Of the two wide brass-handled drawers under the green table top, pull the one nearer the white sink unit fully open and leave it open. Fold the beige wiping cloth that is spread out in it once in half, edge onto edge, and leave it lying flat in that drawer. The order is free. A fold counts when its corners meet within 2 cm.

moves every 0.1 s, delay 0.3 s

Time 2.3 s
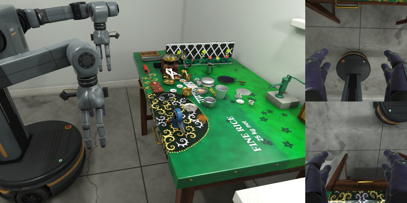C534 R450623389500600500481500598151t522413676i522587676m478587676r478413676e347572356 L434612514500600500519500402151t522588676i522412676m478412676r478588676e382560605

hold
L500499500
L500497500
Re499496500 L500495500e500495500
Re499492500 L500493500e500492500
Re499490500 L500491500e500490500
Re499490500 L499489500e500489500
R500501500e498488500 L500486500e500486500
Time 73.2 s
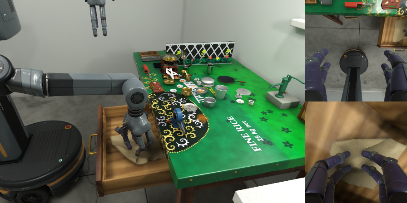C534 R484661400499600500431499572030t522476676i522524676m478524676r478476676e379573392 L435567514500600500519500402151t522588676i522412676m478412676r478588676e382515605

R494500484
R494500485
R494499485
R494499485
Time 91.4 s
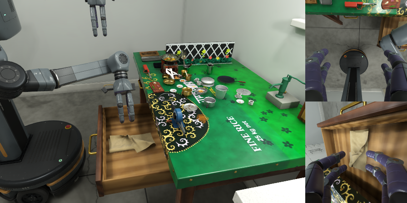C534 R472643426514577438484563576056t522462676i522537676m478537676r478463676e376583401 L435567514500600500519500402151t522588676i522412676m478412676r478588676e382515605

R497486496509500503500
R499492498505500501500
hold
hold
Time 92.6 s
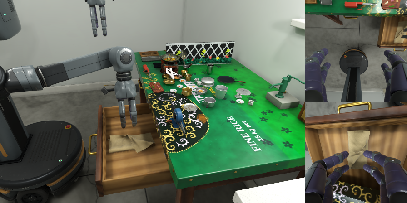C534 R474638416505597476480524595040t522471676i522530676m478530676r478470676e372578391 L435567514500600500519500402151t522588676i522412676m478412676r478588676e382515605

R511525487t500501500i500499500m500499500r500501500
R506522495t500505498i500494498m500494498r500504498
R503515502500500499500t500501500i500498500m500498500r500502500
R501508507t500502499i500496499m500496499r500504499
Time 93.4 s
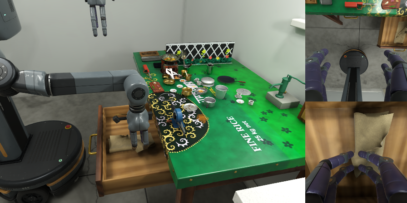C534 R486658403500600501481499598010t522485675i522515675m478515675r478485675e379578397 L435567514500600500519500402151t522588676i522412676m478412676r478588676e382515605

R503502517
R502502517m500501500
R502502517
R502503517
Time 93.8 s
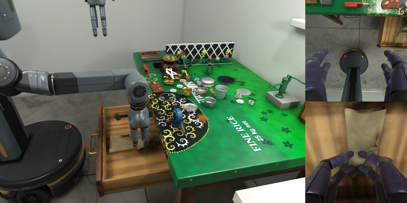C534 R486659409500600500481500598011t522485676i522515676m478515676r478485676e379579399 L435567514500600500519500402151t522588676i522412676m478412676r478588676e382515605

R502502516
R501501517
R500500517
R499500516
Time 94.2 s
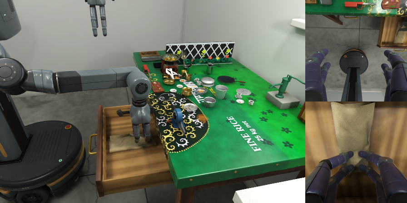C534 R487660416500600500481500598012t522485676i522515676m478516676r478485676e381580403 L435567514500600500519500402151t522588676i522412676m478412676r478588676e382515605

R498500516
R497500516
R497498515
R497494513
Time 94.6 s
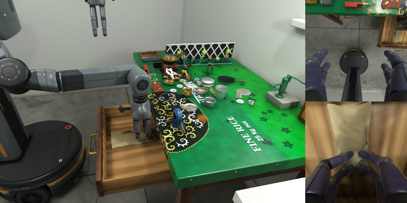C534 R488661424500600500481500598012t522485676i522515676m478516676r478485676e382581405 L435567514500600500519500402151t522588676i522412676m478412676r478588676e382515605

R496486510
R494477507499500500500t500496500i500504500m500504500r500496500
R490469503496500499500t500487500i500512500m500512500r500488500
R485464501492499499500t500482500i500518500m500518500r500482500
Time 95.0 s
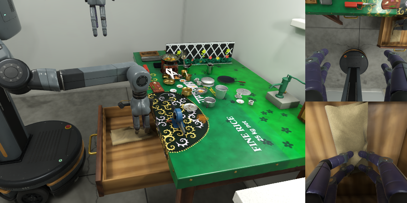C534 R487660430500600500481500598012t522485676i522515676m478516676r478485676e381582407 L435567514500600500519500402151t522588676i522412676m478412676r478588676e382515605

R484466497488499498500r500485500
R484473495487499498500
R486479494488499498500
R489483496490499499500
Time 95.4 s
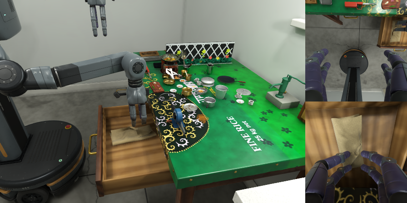C534 R483649432502600496481505598028t522476676i522523676m478523676r478477676e378582402 L435567514500600500519500402151t522588676i522412676m478412676r478588676e382515605

R494491497494499500500
R499497499
R500500500
hold
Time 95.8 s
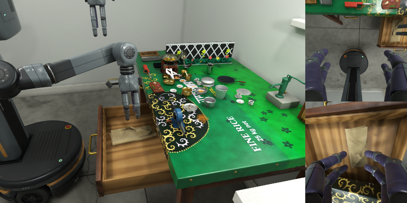C534 R476637429506597476480524595049t522466676i522534676m478534676r478465676e376581397 L435567514500600500519500402151t522588676i522412676m478412676r478588676e382515605

R499501499t500504500i500495500m500495500r500505500
R495507496503499501500t500512500i500487500m500488500r500512500
R491516492507498502500t500512500m500488500r500512500
R487523487511497503500t500503499i500494498m500494498r500506498
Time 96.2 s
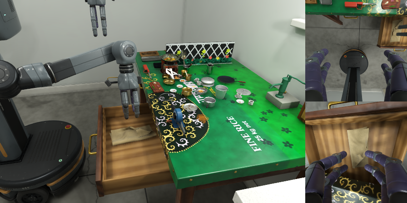C534 R476636429505597475479526594049t522466676i522534676m478534676r478465676e376580397 L435567514500600500519500402151t522588676i522412676m478412676r478588676e382515605

R485528484513496503500t500502500i500497500m500497500r500503500
R485531484513495503500t500503499i500496499m500496499r500503499
R487532487511496503500t500507499i500492498m500492498r500508498
R492530492506498502500t500501500i500499500m500499500r500501500
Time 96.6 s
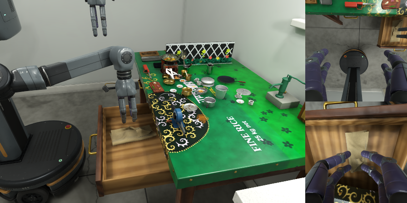C534 R472642426503599484476516596027t522477676i522523676m478523676r478477676e371581393 L435567514500600500519500402151t522588676i522412676m478412676r478588676e382515605

R497526498i500503501m500502501
R499519500
R501511499500499499500m500502501
R502505496501496499500
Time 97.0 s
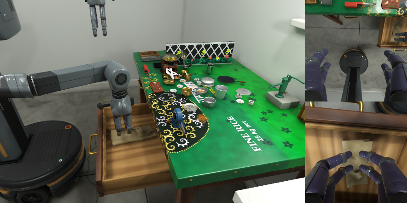C534 R467656421500600499470500595017t522481675i522517674m478518674r478482674e364581389 L434567514500600500519500402151t522588676i522412676m478412676r478588676e382515605

R503502492500493500500
R504502488500491500500
R505502485500489500500m500501500
R506502483499487500500t500499501
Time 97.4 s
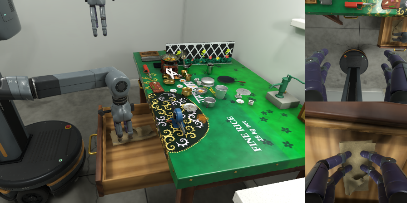C534 R467662421500600500467500595023t522479675i522521676m478521676r478479675e364582390 L434567514500600500519500402151t522588676i522412676m478412676r478588676e382515605

R506502482499485500500r500499501
R507502480500484500500
R507502479500484500500i500500501
R506502479500484500500r500498501
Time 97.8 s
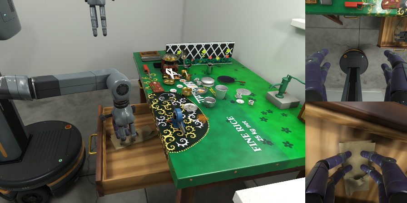C534 R469662415500600500453500588023t522479675i522522676m478521676r478479675e366580388 L434567514500600500519500402151t522588676i522412676m478412676r478588676e382515605

R505502480500484500500m500501501
R505502480499484500500
R504502481499485500500t500498500m500500501
R504502483500486500500i500501500m500499500
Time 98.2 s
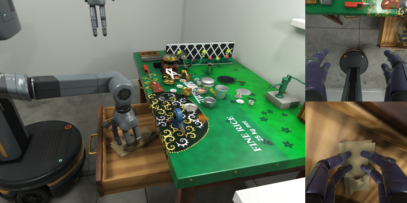C534 R472661407500600500433500574023t522479676i522521676m478522676r478479676e368576386 L434567514500600500519500402151t522588676i522412676m478412676r478588676e382515605

R503502484500487500500m500500499
R502502487500489500500r500498500
R502502489499492500500m500501500
R501502494499495500500
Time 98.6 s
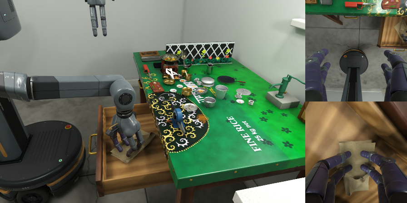C534 R474661399500600500418500557024t522478676i522521676m478521676r478479676e369573384 L434567514500600500519500402151t522588676i522412676m478412676r478588676e382515605

Rt500500501r500498501
hold
Rr500498501
R500500499
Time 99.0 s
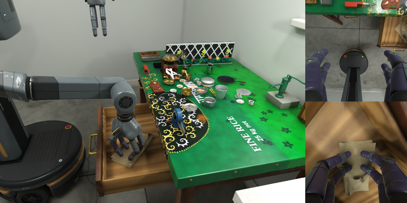C534 R475662395500600500411500546025t522478676i522522676m478521675r478479676e370572383 L434567514500600500519500402151t522588676i522412676m478412676r478588676e382515605

R500490499
R501479500501501499500t500505499i500496500m500497500r500503500
R506477504505505496500t500507499i500495500m500495500r500506499
R512484508508509494500i500495500
R515492509509511493500t500503500i500496500m500495500r500505500
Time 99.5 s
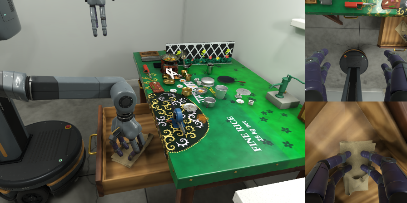C534 R475660394500600500411500546025t522478677i522522676m478522676r478477676e370571383 L435567514500600500519500402151t522588676i522412676m478412676r478588676e382515605

R516498510510512492500t500502499i500496499m500497499r500504499
R515499509510512492500t500505498i500492497m500492497r500508497
R514499509510511492500t500501500i500498500m500498500r500502500
R515499509509511492500t500502500i500496499m500496499r500504499
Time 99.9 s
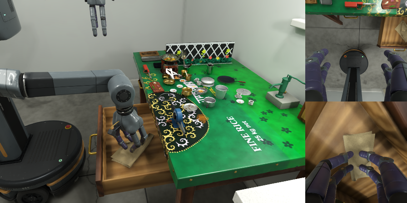C534 R480653397509599509417502556013t522485676i522517676m478517676r478483676e368570381 L434567514500600500519500402151t522588676i522412676m478412676r478588676e382515605

R515500510509511492500t500497502i500503502m500503502r500497502
R514500510509511492500t500498501i500503501
R512501510509510492500
R507507512507508494500
